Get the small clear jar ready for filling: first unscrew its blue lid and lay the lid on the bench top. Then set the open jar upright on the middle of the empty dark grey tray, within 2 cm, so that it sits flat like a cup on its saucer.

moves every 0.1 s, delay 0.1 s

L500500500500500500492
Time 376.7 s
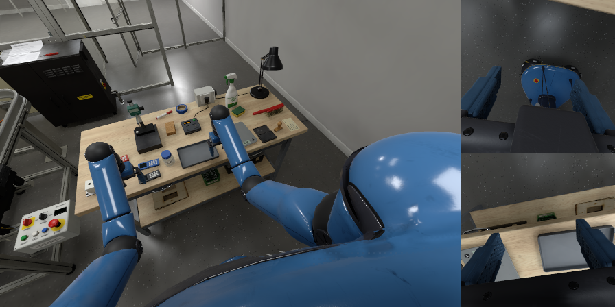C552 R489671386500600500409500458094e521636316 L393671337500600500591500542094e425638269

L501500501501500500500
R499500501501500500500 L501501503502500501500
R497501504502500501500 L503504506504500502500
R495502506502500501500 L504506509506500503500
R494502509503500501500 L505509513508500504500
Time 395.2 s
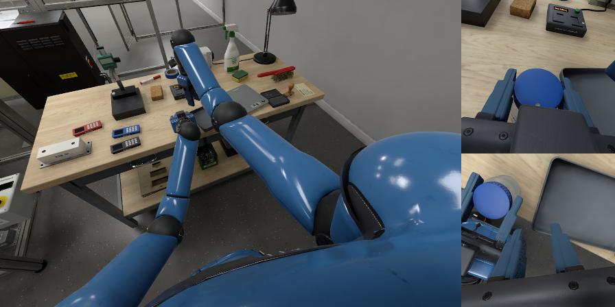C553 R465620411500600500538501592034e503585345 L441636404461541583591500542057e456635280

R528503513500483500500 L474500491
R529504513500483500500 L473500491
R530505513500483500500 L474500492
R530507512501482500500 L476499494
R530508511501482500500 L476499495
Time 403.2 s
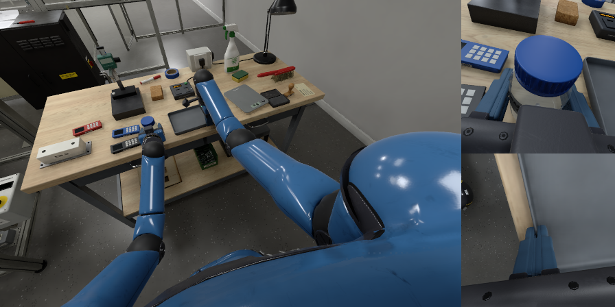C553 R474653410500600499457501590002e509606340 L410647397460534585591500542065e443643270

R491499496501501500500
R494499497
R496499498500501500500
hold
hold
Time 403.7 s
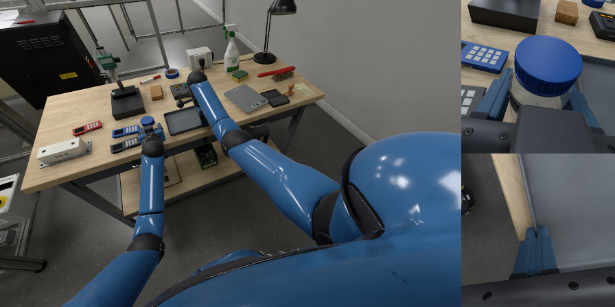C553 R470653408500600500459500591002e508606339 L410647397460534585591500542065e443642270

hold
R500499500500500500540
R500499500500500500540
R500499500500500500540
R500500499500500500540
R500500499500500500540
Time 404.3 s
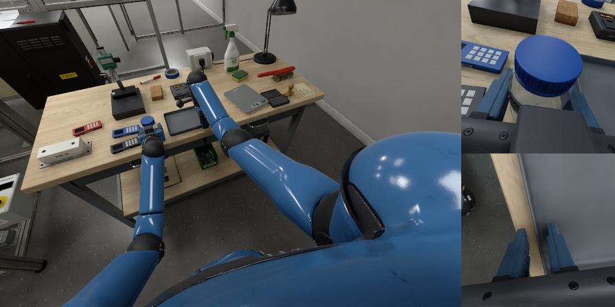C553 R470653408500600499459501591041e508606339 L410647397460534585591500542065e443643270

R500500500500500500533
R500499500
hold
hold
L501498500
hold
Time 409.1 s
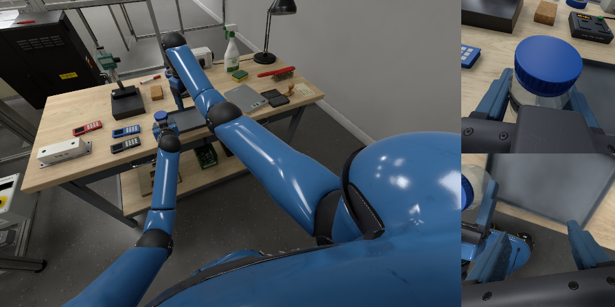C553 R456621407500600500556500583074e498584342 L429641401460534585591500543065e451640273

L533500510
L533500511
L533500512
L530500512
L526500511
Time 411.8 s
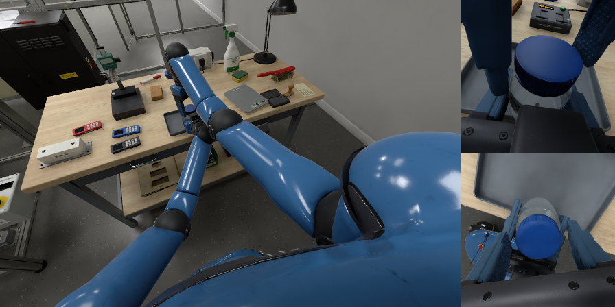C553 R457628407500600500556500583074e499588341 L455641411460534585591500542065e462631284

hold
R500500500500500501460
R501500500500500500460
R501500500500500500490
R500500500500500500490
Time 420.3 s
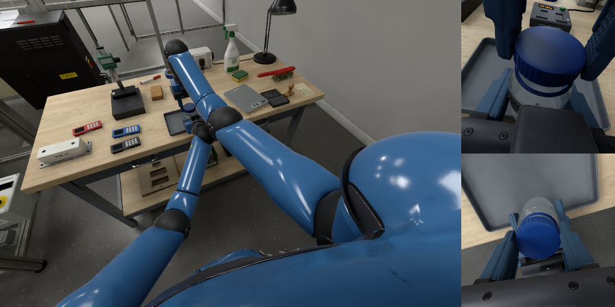C553 R457625407500600500595500531053e499587342 L455641411460534585591500542065e462631284

R500495499
R500495500
R499495500
R499494500
R500494500
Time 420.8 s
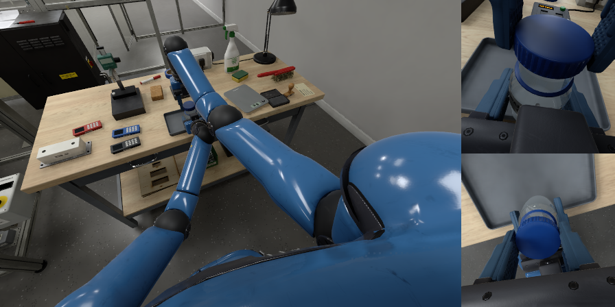C553 R457623407500600500595500531053e499585342 L455641411460534585591500542065e462631284

R501495499
hold
hold
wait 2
R502499501
R505499503500501500500
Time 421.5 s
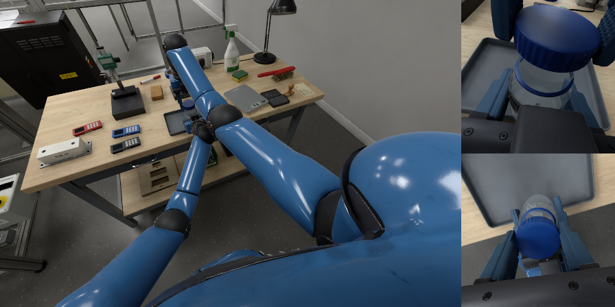C553 R457622406500600500595500531053e499585342 L455641411460534585591500542065e462631284

R511500506
R516500508500502500500
R521500511500502500500
R525499513500503500500
R529500514500504500500
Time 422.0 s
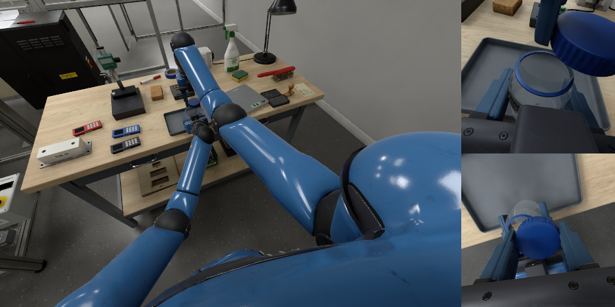C553 R465622411500600500596500528053e504586345 L455641411460534585591500542065e462631284

R532502514500504500500
R534505515500504500500
R533507516500505500500
R531510515501505500500
R529513514501505500500
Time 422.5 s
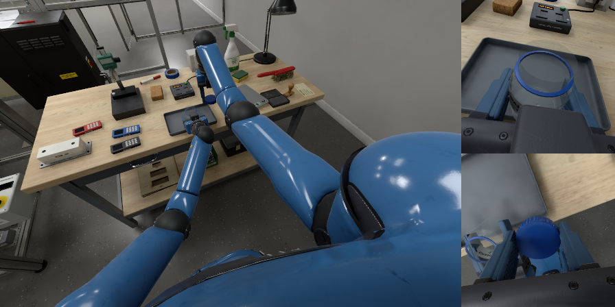C553 R483624420500600500598500520053e514588349 L455641411460534585591500542065e462631284

R525516512500505500500
R522518510500505500500
R519521508500505499500
R516524506500505499500
R513525504501504500500
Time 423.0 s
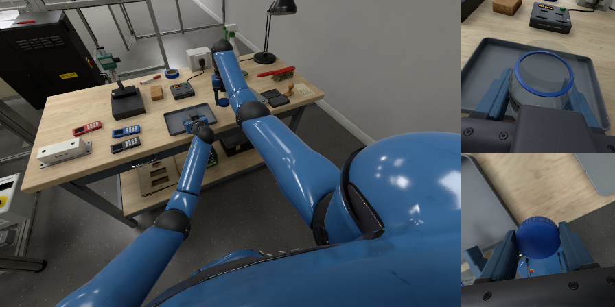C553 R495635426500600499599500510053e520589351 L455641411460534585591500542065e462631284

R510526503501504500500
R506524502500504500500
R504521501500503500500
R502518501500502500500
R501515500500502500500
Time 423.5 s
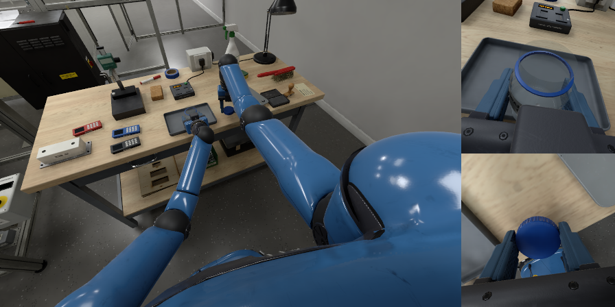C553 R499648427500600500600500503053e522592351 L455641411460534585591500542065e462631284

R500510500
R500506500
R500502500
hold
hold
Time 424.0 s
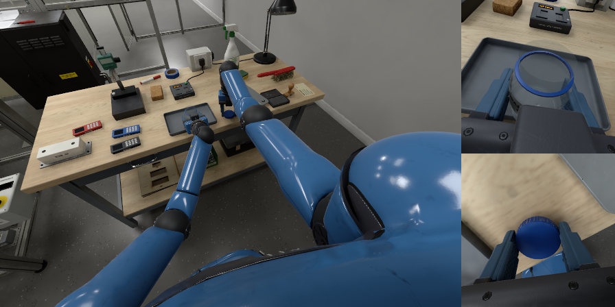C553 R499653427500600500600500502053e522592351 L455641411460534585591500542065e462631284

hold
R500501499
R499502499
R499502500
R500502500
R501502500
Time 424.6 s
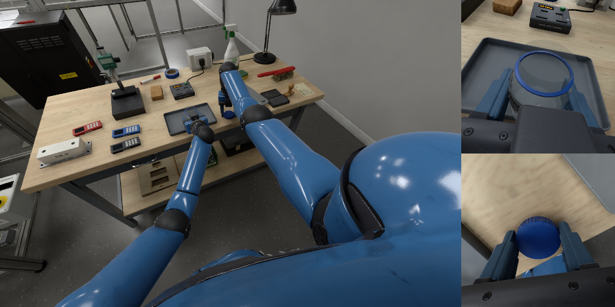C553 R499654427500600500600500502053e522592351 L455641411460534585591500542065e462631284

R501502500
R500502500
R500502499
R500501500
R500502500
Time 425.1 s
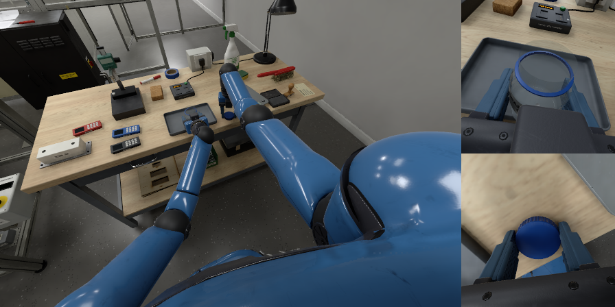C553 R499655427500600500600500502053e522592351 L455641411460534585591500542065e462631284

R500502500
hold
R500500500
hold
hold
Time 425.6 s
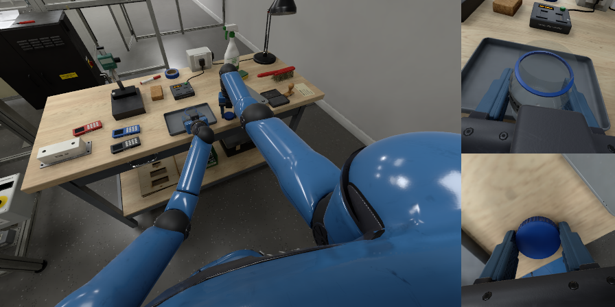C553 R499655428500600500600500502053e522591351 L455641411460534585591500542065e462631284

hold
hold
hold
R500500499500500500523
hold
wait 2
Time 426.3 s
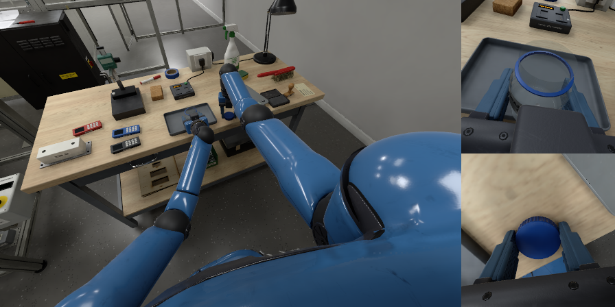C553 R499655427500600500600500502060e522592351 L455641411460534585591500542065e462631284

R500499500
hold
hold
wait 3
R500498500
R500495500
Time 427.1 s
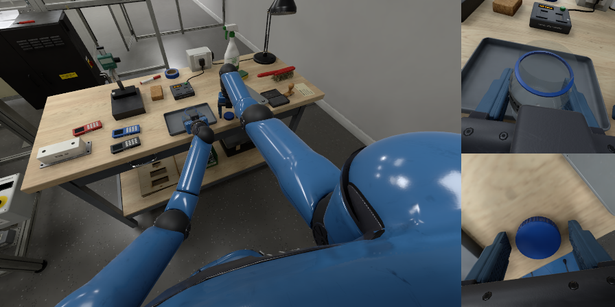C553 R499655427500600500600500502076e522592351 L455641411460534585591500542065e462631284

R500489499
R501483499
R502477499
R504472499
R506470500
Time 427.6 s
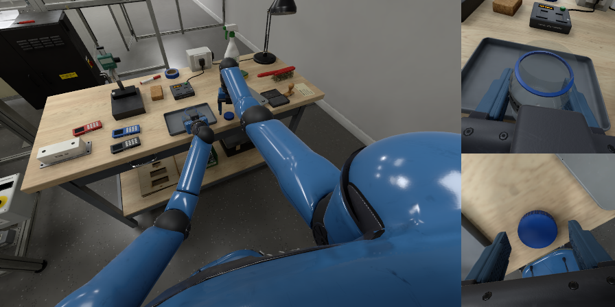C553 R500646427500600500600500502076e523593351 L455641411460534585591500542065e462631284

R508471500
R509474499500500500518
R511477500
R512481500
R511484500
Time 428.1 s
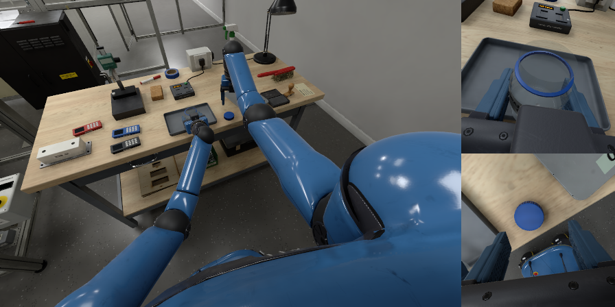C553 R505632428500600500600500502083e525591352 L455641411460534585591500542065e462631284

R509489500
R507494500
R504497500
hold
hold
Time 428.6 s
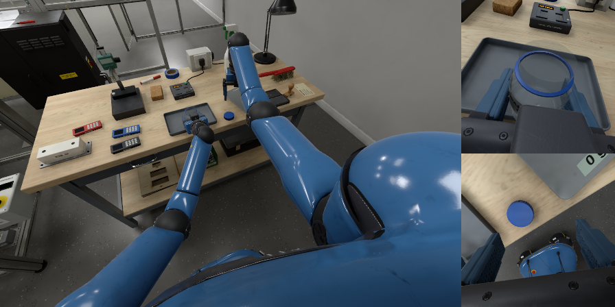C553 R509628428500600500600500502094e527590353 L455641411460534585591500542065e462631284

hold
L499499502
L498499504
L496499508
L494500512
L493501516
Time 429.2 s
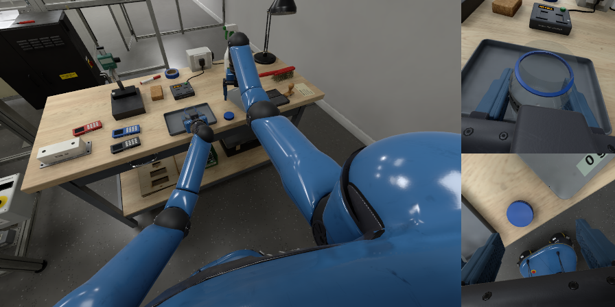C553 R509628428500600500600500502094e527590353 L454641413460534585591500543065e462629285

L493502517
L494503516
L494504514
L495505511
L496506509
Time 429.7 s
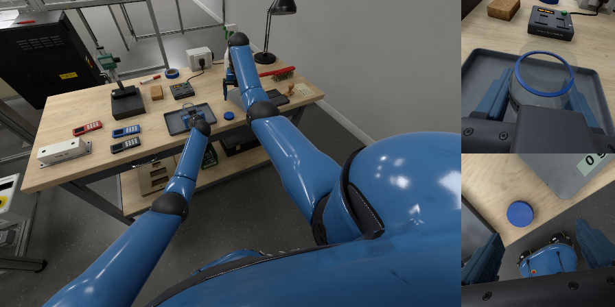C553 R509628428500600500600500502094e527590353 L449643423460534585590500543065e460619294

L498507506
L499506504
L499504502
L499502501
hold
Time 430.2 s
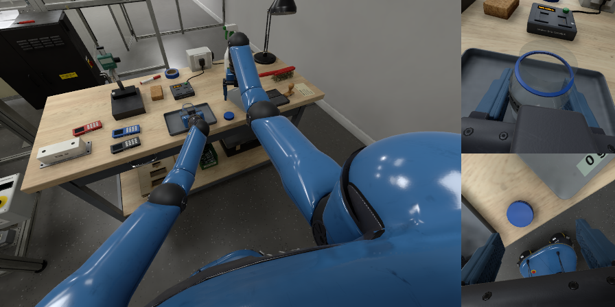C553 R509628428500600500600500502094e527590353 L448647425460534585591500542065e460615297

hold
L500500499
hold
hold
L500500500
L500501500
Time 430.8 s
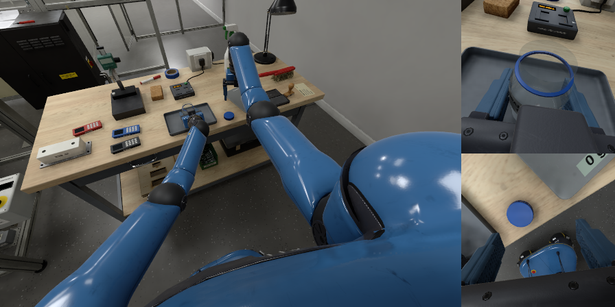C553 R509628428500600500600500502094e527590353 L448647426460534585591500542065e460615297

L501502500
L501502500
L500501499
L499501499
L499502500
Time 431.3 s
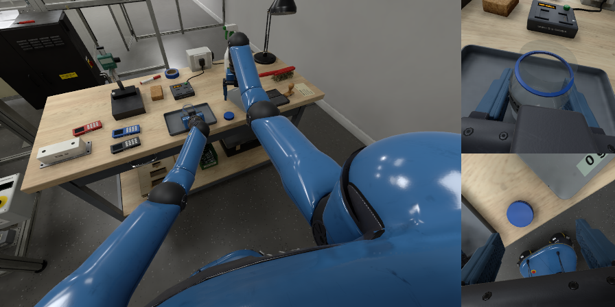C553 R509628428500600500600500502094e527590353 L448648425460534585591500542065e460615297

L500503500
hold
L500500500
hold
hold
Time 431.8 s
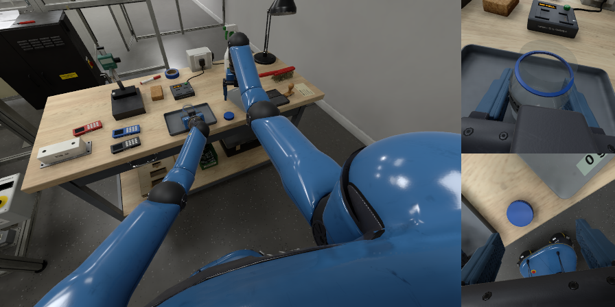C553 R509628428500600500600500502094e527590353 L448648426460534585591500542065e460615298

hold
hold
hold
L500500500500500500529
hold
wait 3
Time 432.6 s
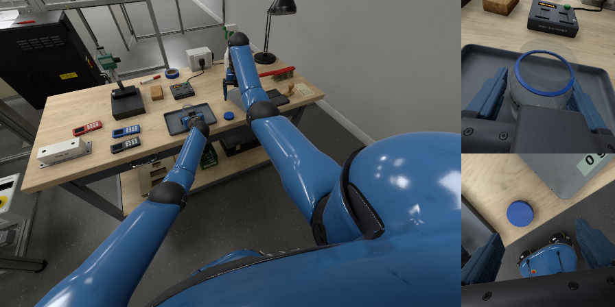C553 R509628428500600500600500502094e527590353 L448649426460534585591500542092e460615298

hold
L500499499
hold
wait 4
L500499499
L501498497
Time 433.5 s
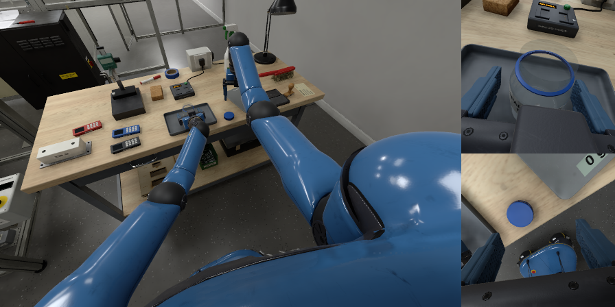C553 R509628428500600500600500502094e527590353 L448648426460534585591500542094e460615297

L502496494
L504495490
L507493486
L509491482
L510489478
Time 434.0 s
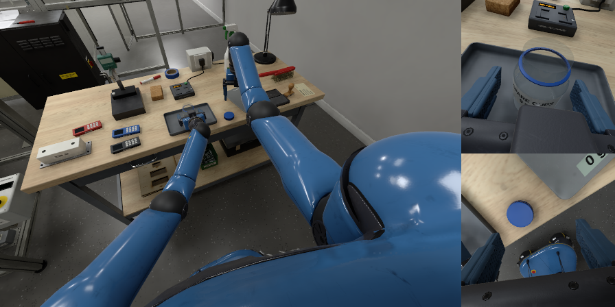C553 R509628428500600500600500502094e527590353 L451646420460534585591500542094e461624290

L510487474
L511485471
L510484470
L507485470
L504487471
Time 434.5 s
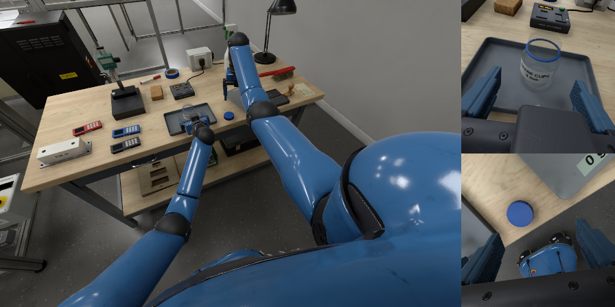C553 R509628428500600500600500502094e527590353 L456638405461534585591500542094e462636278

L500488472
L495488473
L491489474
L485490476
L481492478
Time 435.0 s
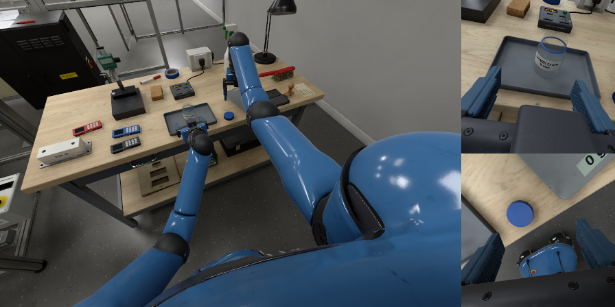C553 R509628428500600500600500502094e527590353 L455632390461534585591500542094e460643268

L479494481
L478495484
L478496488
L482497491
L488497494
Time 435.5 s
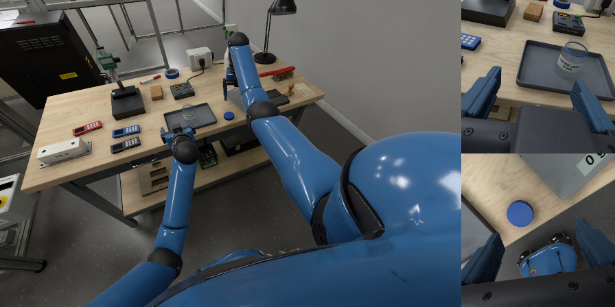C553 R509628428500600500600500502094e527590353 L443629381460534585591500542094e455647262

L493498497
L497500499
hold
hold
hold
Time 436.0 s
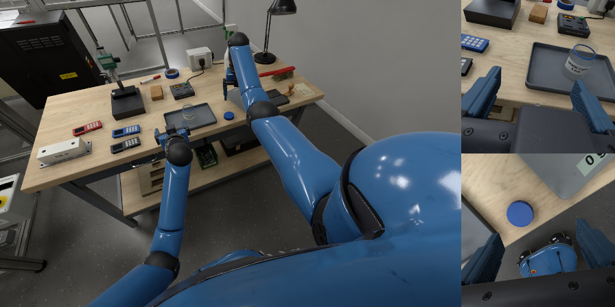C553 R509628428500600500600500502094e527590353 L441629380460534585591500542094e455647261

hold
hold
hold
hold
hold
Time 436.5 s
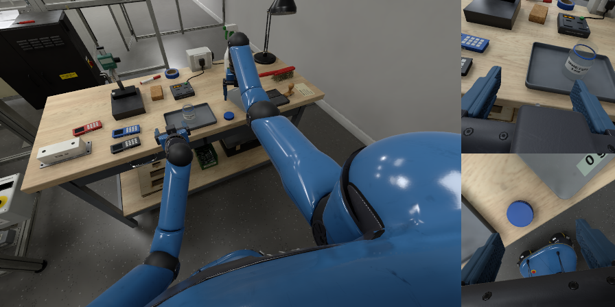C553 R509628428500600500600500502094e527590353 L441629380460534585591500542094e455647261

done
